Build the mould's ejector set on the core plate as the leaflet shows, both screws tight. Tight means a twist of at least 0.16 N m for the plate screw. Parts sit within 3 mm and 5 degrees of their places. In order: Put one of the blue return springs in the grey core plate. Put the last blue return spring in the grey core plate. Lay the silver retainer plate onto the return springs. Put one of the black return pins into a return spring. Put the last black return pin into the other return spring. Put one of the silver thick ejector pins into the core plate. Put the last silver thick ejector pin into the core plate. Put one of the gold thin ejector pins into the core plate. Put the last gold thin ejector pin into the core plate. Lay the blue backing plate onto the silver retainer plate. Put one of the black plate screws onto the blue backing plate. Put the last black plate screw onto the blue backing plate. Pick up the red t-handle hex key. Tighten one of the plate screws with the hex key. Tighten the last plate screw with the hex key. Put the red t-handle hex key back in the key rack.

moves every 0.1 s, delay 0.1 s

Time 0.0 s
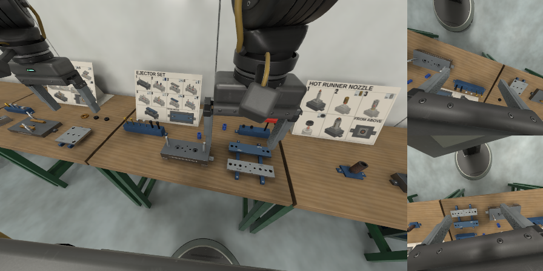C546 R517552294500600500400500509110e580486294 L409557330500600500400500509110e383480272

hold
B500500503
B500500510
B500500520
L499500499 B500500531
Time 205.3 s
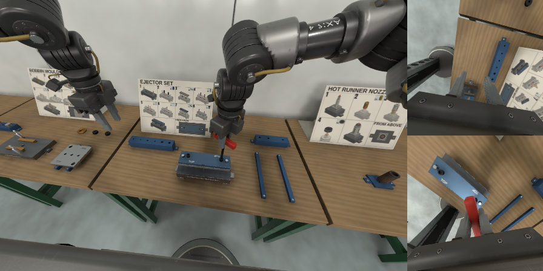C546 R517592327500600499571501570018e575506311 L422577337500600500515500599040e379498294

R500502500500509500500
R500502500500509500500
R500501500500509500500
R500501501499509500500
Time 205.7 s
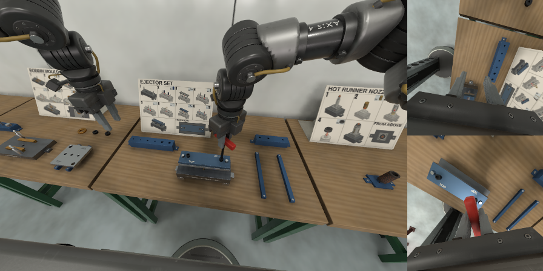C546 R517592327500600500578500562018e575507311 L422577337500600500515500599040e379498294

R500501501499509500500
R500501500500509500500
R500501499501509500500
R500501500500509500500
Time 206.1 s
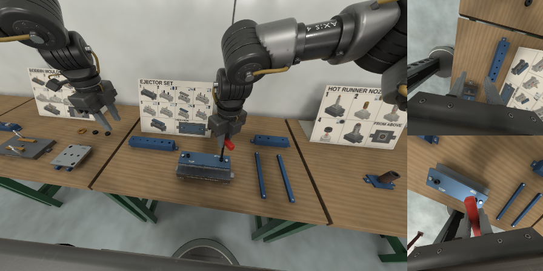C546 R517592327500600499586500551018e574507311 L422577337500600500515500599040e379498294

R500501500500509500500
R501501500500510501500
R501501500500509501500
R500502500500509500500
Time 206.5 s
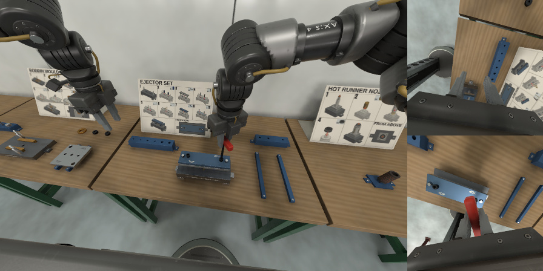C546 R517592327500600500591500542018e575508311 L422577337500600500515500599040e379498294

R500501500500509500500
R500501500500509500500
R500502501499509500500
R500502501499509500500
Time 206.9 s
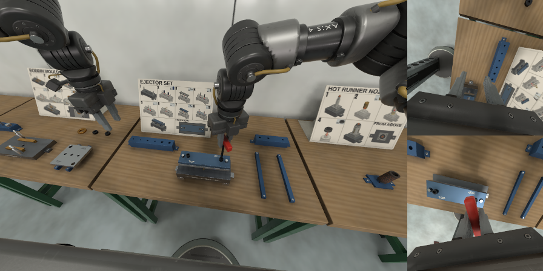C546 R517592327500600500596500529018e575509312 L422577337500600500515500599040e379498294

R500501500500509500500
R500501499501509500500
R500501500500509500500
R500501500500510500500
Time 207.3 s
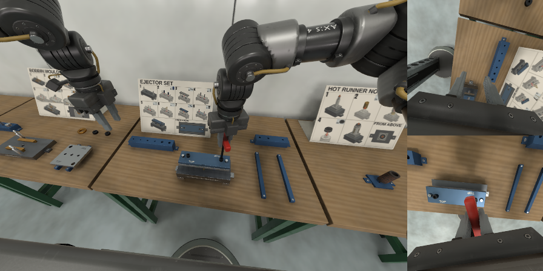C546 R517592327500600500599500517018e575509312 L422577337500600500515500599040e379498294

R500502500500510500500
R500501500500509500500
R500501500500509500500
R500501500500509500500
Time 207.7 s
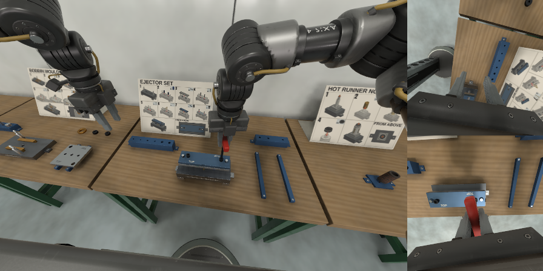C546 R517592327500600500600500504018e575510312 L422577337500600500515500599040e379498294

R500501500500509500500
R500502500500509500500
R500501500500509500500
R500501500500509500500
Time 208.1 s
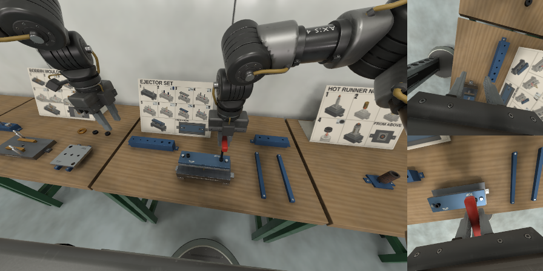C546 R517592327500600500600500492018e575510313 L422577337500600500515500599040e379498294

R500501500500509500500
R500501500500509500500
R501501500500509501500
R501502500500509501500
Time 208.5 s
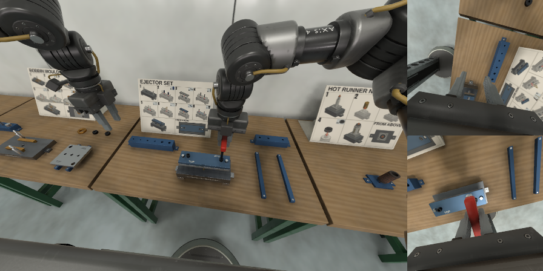C546 R517592327500600500598500480018e575511313 L422577337500600500515500599040e379498294

R500501500500509500500
R500501500500509500500
R500502500500509500500
R500501500500509500500
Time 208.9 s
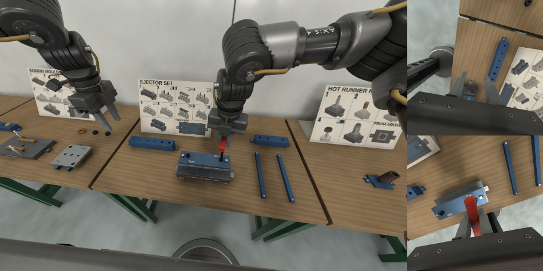C546 R517592327500600500595500470018e576511313 L422577337500600500515500599040e379498294

R500501500500509500500
R500501500500509500500
R500501500500509500500
R500501500500509500500
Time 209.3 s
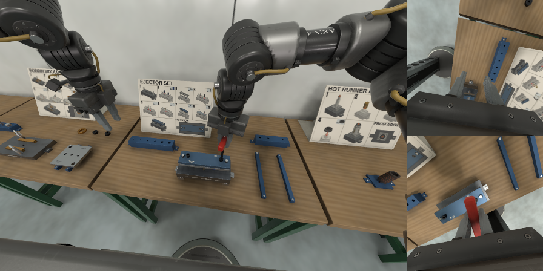C546 R517592327499600500590501457018e576512313 L422577337500600500515500599040e379498294

R500501500500509500500
R500501500500509500500
R500501500500509500500
R500501500500509500500
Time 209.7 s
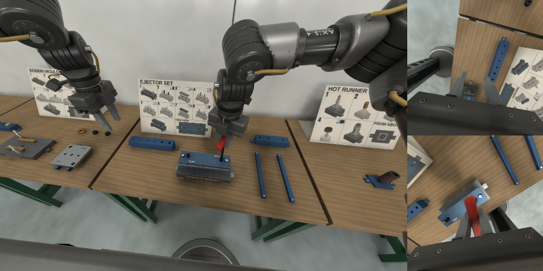C546 R517592327500600500584501446018e576513314 L422577337500600500515500599040e379498294

R500502500500509500500
R500501500500509500500
R500501500500509500500
R500499500500499500500
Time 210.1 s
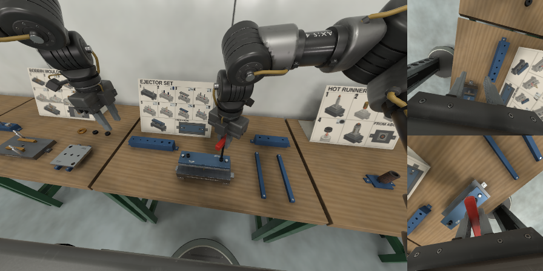C546 R517592327500600500577500436018e576513314 L422577337500600500515500599040e379498294

R500499500500495500500
hold
hold
hold
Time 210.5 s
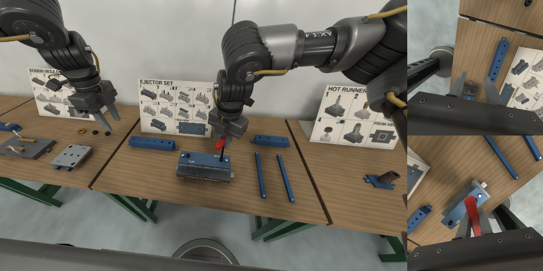C546 R517592327500600500578500437018e576513314 L422577337500600500515500599040e379498294

R500500500
R500501500
R500502500
R500502500
R500502500
R500502500
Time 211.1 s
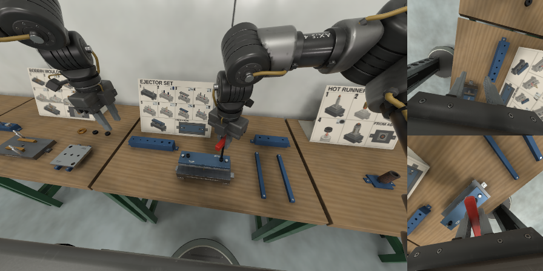C546 R517593327500600500578500437018e576514314 L422577337500600500515500599040e379498294

R500502500
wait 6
R500503500
hold
hold
R500503500500501500500
R500504500500507500500
R500504500500514500500
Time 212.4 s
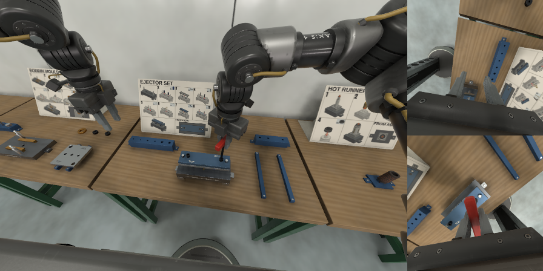C546 R517593327500600500578500437018e576514315 L422577337500600500515500599040e379498294

R500503500500519500500
R501503500500520501500
R501503500500520501500
R500504501499520500500
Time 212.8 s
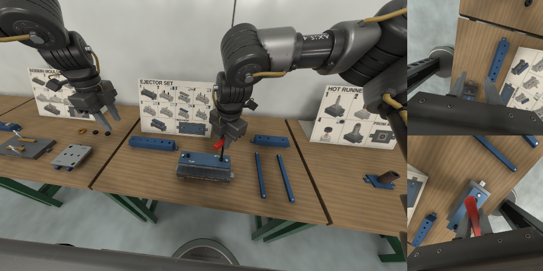C546 R517593327500600501562501422018e576515315 L422577337500600500515500599040e379498294

R501504501499520500500
R500503500500521500500
R501504500500520500500
R501504500500520500500
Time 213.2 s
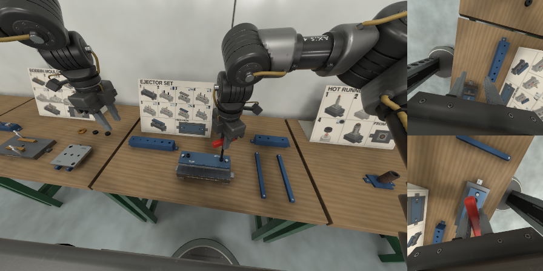C546 R517593327500600501539501408018e576516315 L422577337500600500515500599040e379498294

R500503500500520500500
R501503500500520500500
R501504500500520500500
R501504501499520500500
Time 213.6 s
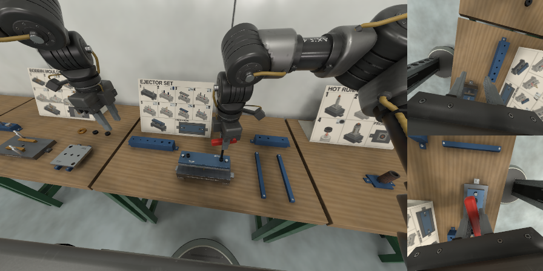C546 R517593327500600501514501401018e576517316 L422577337500600500515500599040e379498294

R500503500500520499500
R500504500500520499500
R501504500500520500500
R500503501499521500500
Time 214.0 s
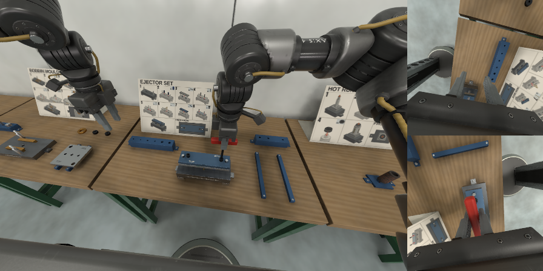C546 R517593327500600501491501400018e576518316 L422577337500600500515500599040e379498294

R500503500500520500500
R501504500500520500500
R500504500500520500500
R500504500500521500500
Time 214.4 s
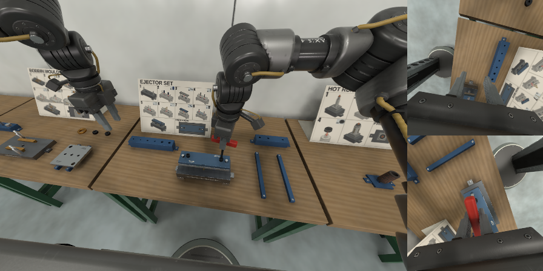C546 R517593327500600501462501408018e576518316 L422577337500600500515500599040e379498294

R500503500500520500500
R500503500500518500500
R501500500
R501498500500502500500
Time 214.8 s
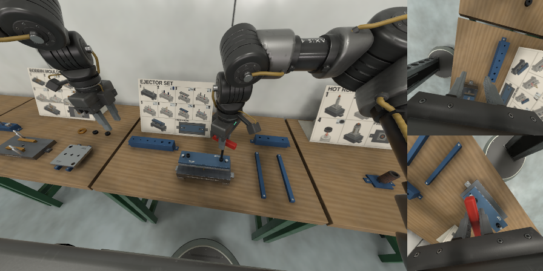C546 R517593327501600501439501421018e575518316 L422577337500600500515500599040e379498294

R501498500500497500500
R501498500500496500500
R500498500500497500500
R500497500
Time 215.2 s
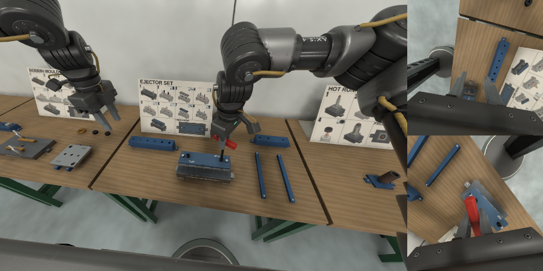C546 R517593327500600501439501421018e576517316 L422577337500600500515500599040e379498294

R500496500
hold
R500498500
hold
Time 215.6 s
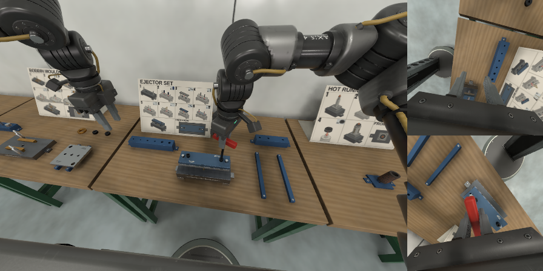C546 R517592327500600501440501420018e576517315 L422577337500600500515500599040e379498294

R500499499
hold
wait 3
Re499496499
hold
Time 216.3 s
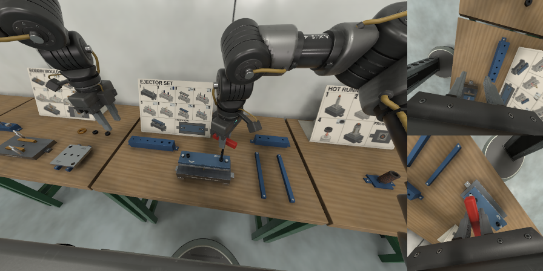C546 R517592327500600501440501420018e576516315 L422577337500600500515500599040e379498294

R499499500500490500500e498486494
R500500500500472500500e497474487
R500499500500456500500e497472486
R500499500500450500500
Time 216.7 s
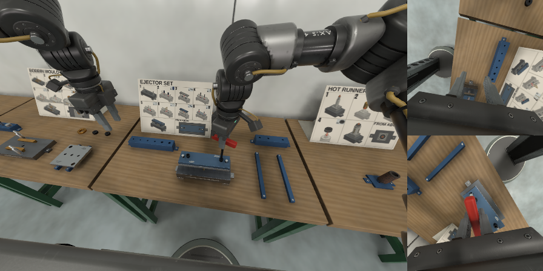C546 R517592327501600501453501412018e575511313 L422577337500600500515500599040e379498294

R500499500500450500500
R500500501500450500500e499492495
R500500500500450500500
R500500499500449500500
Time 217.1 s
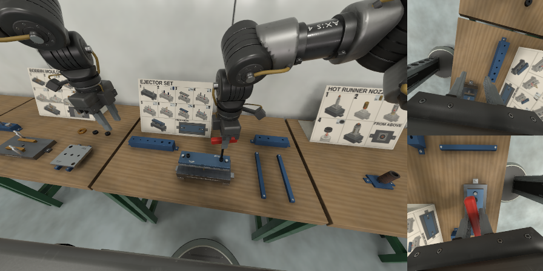C546 R517592327500600501518501402018e574506310 L422577337500600500515500599040e379498294

R500499499500449500500
R500499500500449500500
R500499500500449500500e498491495
R500500500500449500500
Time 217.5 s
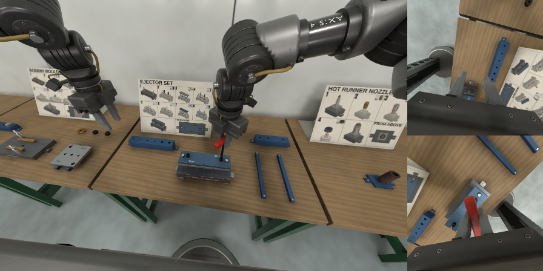C546 R517591327500600500576500435018e574504309 L422577337500600500515500599040e379498294

R500500499500449500500
R500500499500449500500
R500499499500450500500e497491494
R500499500500449500500
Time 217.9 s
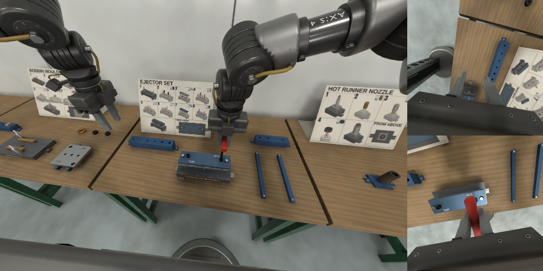C546 R517592327500600500600500498018e573501307 L422577337500600500515500599040e379498294

R500499500500450500500
R500500500500449500500
R500500500500449500500e496491494
R500500500499450500500
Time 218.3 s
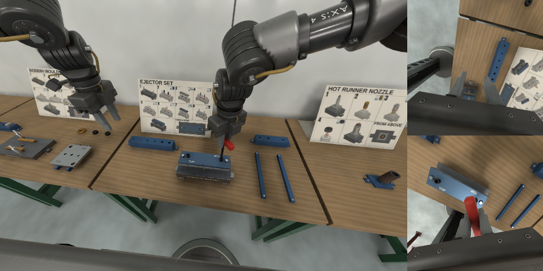C546 R517592327500600500579500561018e571498305 L422577337500600500515500599040e379498294

R500499500499450500500
R501499500500449501500
R500499500500449501500e496491493
R500500500500449500500
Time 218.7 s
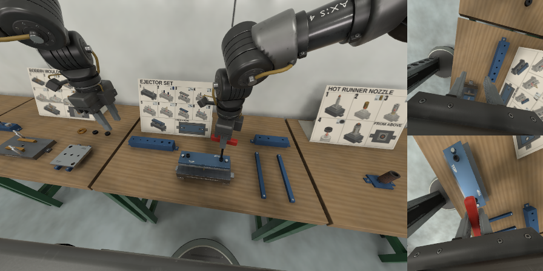C546 R517592327500600499523501597018e569495303 L422577337500600500515500599040e379498294

R500499500500449500500
R500499500500450500500
R500499500500450500500
R501500500500449500500
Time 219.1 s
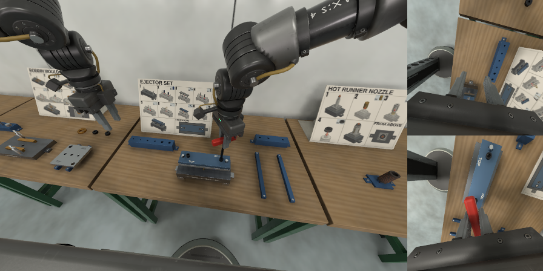C546 R517592327500600499457501590018e567492301 L422577337500600500515500599040e379498294

R501500499500459500500e493493494
R500500499500477500500
hold
hold
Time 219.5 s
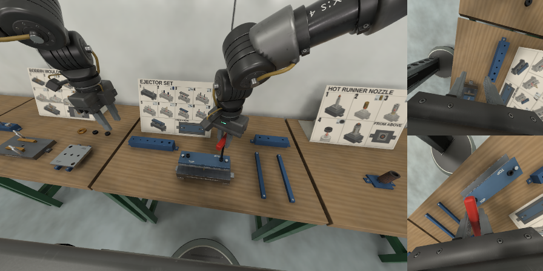C546 R517592327501600500417501555018e565489299 L422577337500600500515500599040e379498294

hold
hold
hold
R500501499
hold
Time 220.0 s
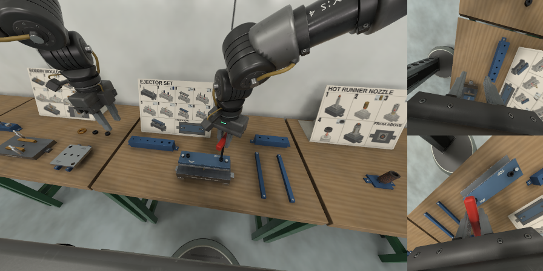C546 R517592327501600500416501554018e565489299 L422577337500600500515500599040e379498294

R500502500
R500502500
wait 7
R500500500
hold
hold
hold
hold
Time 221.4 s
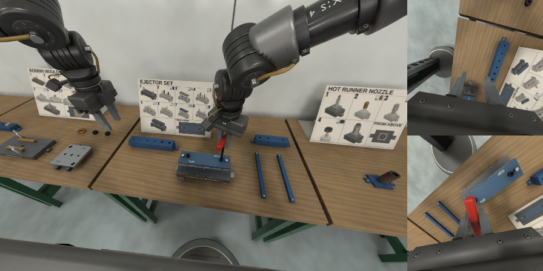C546 R517592327501600500416501554018e565489299 L422577337500600500515500599040e379498294

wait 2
R500501500
hold
R500501500500502500500
R500502500500505500500
R500502500500508500500
R500501500500509500500
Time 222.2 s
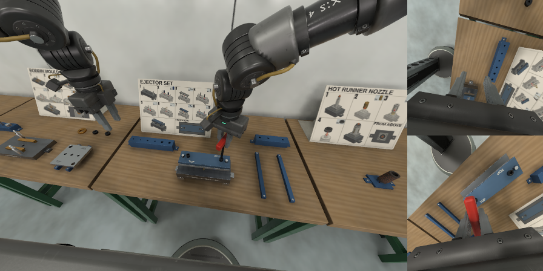C546 R517592327501600500418501557018e565490299 L422577337500600500515500599040e379498294

R500501500500509500500
R500501500500509500500
R500501500500509500500
R501501500500510501500
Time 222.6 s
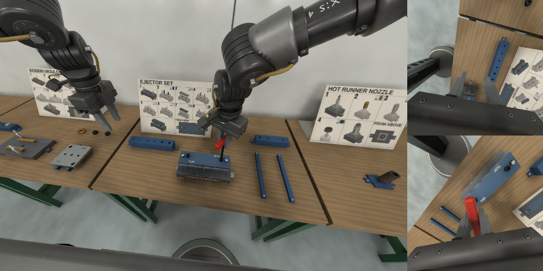C546 R517592327501600500426501567018e565490300 L422577337500600500515500599040e379498294

R501501500500510501500
R501501500500509501500
R500502500500509500500
R500501500500509500500
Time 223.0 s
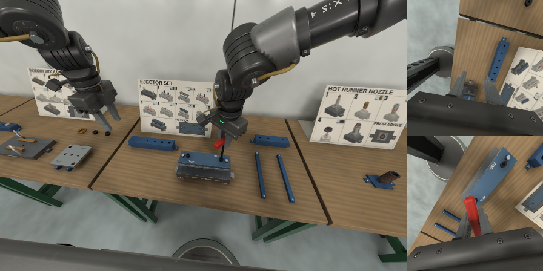C546 R517592327500600500435500576018e566491300 L422577337500600500515500599040e379498294

R500501500500509500500
R500502500500509500500
R500502500500509500500
R500501500500510500500
